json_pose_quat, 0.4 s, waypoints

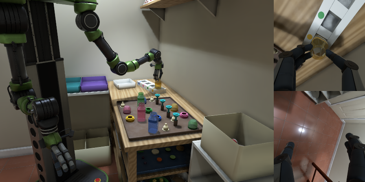R 471 -319 856, 66 -17 -73, 71 -18 68, 126, tips 0 -75 146, 12 74 147, -12 74 147. L 304 792 925, 1 -1 -100, 7 100 -1, 29, tips 0 22 145, 12 -24 146, -12 -24 146. Base. Camera 994 -642 1350, -51 80 -32, 84 54 0
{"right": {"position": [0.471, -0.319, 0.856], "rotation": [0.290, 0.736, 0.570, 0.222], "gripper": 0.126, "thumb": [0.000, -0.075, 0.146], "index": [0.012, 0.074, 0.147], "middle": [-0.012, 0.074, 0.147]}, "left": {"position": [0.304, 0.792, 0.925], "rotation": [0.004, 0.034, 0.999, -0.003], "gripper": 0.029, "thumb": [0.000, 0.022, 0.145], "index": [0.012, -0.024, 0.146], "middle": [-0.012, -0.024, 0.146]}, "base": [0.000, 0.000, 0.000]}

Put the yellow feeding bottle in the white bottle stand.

{"left": {"position": [0.304, 0.791, 0.922], "gripper": 0.014, "thumb": [0.000, 0.008, 0.140], "index": [0.012, -0.012, 0.142], "middle": [-0.012, -0.013, 0.142]}}
